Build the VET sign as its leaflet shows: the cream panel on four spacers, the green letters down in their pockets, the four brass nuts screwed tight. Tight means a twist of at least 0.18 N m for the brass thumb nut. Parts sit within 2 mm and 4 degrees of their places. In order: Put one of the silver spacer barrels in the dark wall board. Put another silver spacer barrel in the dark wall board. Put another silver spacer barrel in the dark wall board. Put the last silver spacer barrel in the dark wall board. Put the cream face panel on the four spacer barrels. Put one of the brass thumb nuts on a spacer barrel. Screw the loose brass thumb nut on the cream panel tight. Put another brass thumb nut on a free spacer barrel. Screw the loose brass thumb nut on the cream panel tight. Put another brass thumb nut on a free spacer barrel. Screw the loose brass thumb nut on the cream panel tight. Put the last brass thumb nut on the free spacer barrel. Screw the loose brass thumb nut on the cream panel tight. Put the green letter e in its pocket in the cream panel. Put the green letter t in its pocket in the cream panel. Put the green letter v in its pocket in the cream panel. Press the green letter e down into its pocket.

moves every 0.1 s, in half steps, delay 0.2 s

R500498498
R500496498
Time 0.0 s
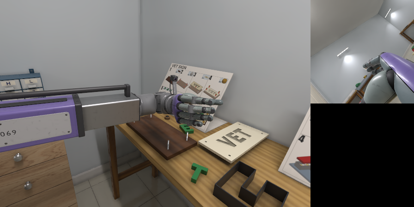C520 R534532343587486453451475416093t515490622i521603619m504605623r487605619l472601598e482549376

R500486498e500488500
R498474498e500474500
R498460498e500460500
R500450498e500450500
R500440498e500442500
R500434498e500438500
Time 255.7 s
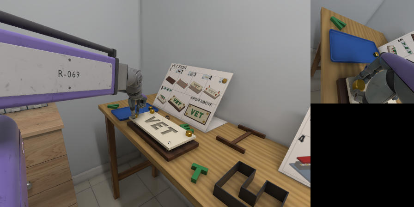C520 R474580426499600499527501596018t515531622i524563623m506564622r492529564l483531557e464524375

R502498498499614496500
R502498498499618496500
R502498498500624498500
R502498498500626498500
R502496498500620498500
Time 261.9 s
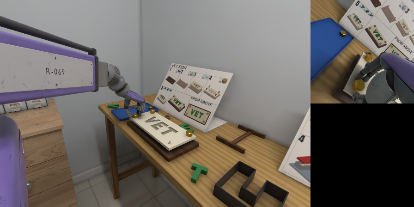C520 R474580426500600500582500557034t514524622i524573623m506573623r492529572l483530564e451524382

Rr499501503
Ri500499500r500501503l500501502
Rl500501502
Rl500501502
Rl500501502
hold
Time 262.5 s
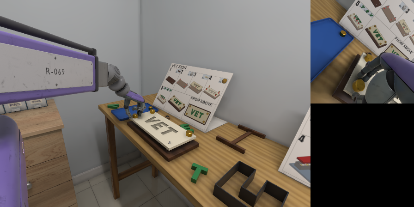C520 R474580426500600500582500557031t515524622i523571623m506571623r492531578l482532569e450524382

R500498498500468502500
R500500498500426502500
R502498498500398500500
R504498497502392500500
R504496499504410499500t500503500i500497500m500497500
R504496499504450501500t500506500i500493500m500495500
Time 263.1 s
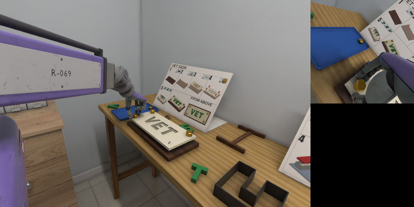C520 R474580426500600499529501596031t515524622i523571623m506571623r492531578l482532570e461524375

Rt500509500i500495500m500495500
Rt500504500i500494500m500495500
Rt500498500i500495499m500495500
Rt501507498m500497499
Rt503525490i498488497m500489495r500499497l501499498
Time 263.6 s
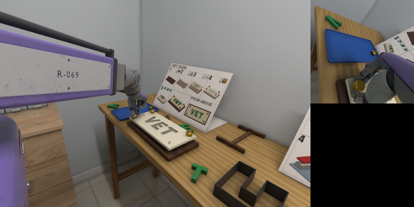C520 R474580426500600500516500599021t515527622i524564623m506564623r492531578l482532570e467524374

Rt506540479i497481494m499482490r500499496l501499496
Rt506542475i497478492m499479489r500499496l502499496
Rt506541476i497478492r500499496l502500496
Rt505539478i496479493m498480490r500499496l502500496
Rt505537480i495483494m496481491r500499496l501499496
R498496498500516500500t504533484i495485496m497484493r500499496l500499496
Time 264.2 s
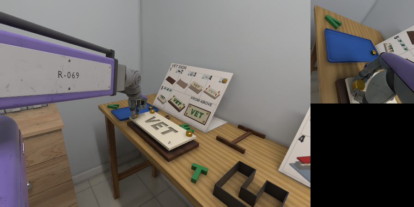C520 R475580426499600501516500599016t515531622i526561622m509563622r492530573l484531564e467524374

R500496498498552500500t504529487i496487496m499486494r500499496l500499496
R500496498498586500500t504526489i496488497m498487495r500499496
R500498498498608498500t506522491i497490497m498488495r500499496l501500498
R502498498500608498500t506514496i499494499m499492497l500500499
R504496497501572496500t503504499i500498500m500497499r500500501l500500501
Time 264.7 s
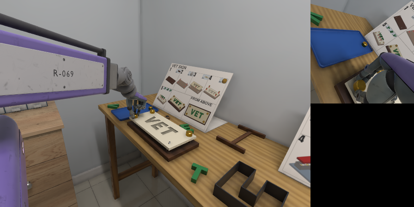C520 R474580426498600499560501580017t510532621i524562623m507565623r492528568l484530559e456524378

Rt500499500i501502500m501499499r500501502
hold
Rt501500499i500503500m500500499
Rt501500500
Rt500498500i499504500m500503500
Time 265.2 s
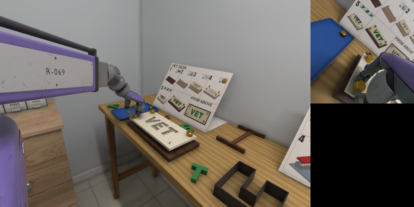C520 R474580426500600500582500557021t512529621i525563623m507567623r492529569l483530559e451524382

Rt501494500i499509500m499506500r500501503l500500502
Rt502495500i499508500m499506500r499502505l499501508
Rt502497500i500504500m499503500r499502506
Rt502500500m500499500r499501503l500501504
Rr500501503l500501502
Rm500498500l500501502
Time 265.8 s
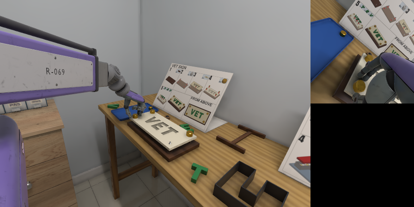C520 R474580426500600500582500557033t514524622i524571623m506573623r491531575l482531566e451524382

Rr500501502l499501504
Rr500500501l500501504
hold
R502498498500486502500
R503500495500460502500
R503500493500432502500
R503498493500410500500
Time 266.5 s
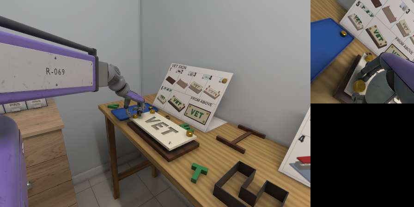C520 R474580426499600500575501566031t515524621i524571623m506571623r491531578l482532570e453524380

R501498496500400500500
R504496497502398502500
R504496499502396502500
R504496499502390502500
R502498500502382502500
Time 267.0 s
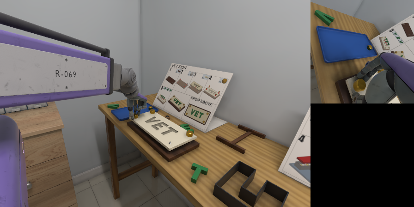C520 R474580425500600499513501599031t515524621i524571623m506571623r491531578l482532570e469524375

R500498500503378504500
R500496500501378504500
R502496500501378504500
R502498500501376504500
R502498498498376502500
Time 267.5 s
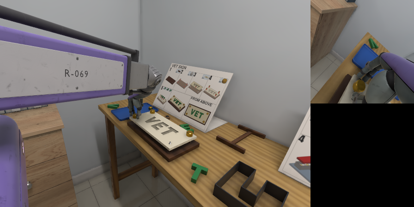C520 R474580426501600500418500557031t515524621i524571623m506571623r491531578l482532570e489525390

R502498498498378500500
R502496500498396500500
R500496500498418502500i500497500m500498500
R500496498498450500500t500504501i500494500m500495500
Ri500494500m500495500
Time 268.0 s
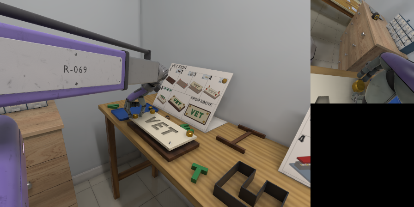C520 R475580426500600501403500476031t515524621i524571623m506570623r491531578l482532570e491525414

Rt500504500i500493499m500495500
R500500498498500500500t500505500i500493499m500495500
Rt500505500i500499500m500495500
Rt501503499i499499500m500499499
R502498498t501510496i499496499m500496498r500499497l500500499
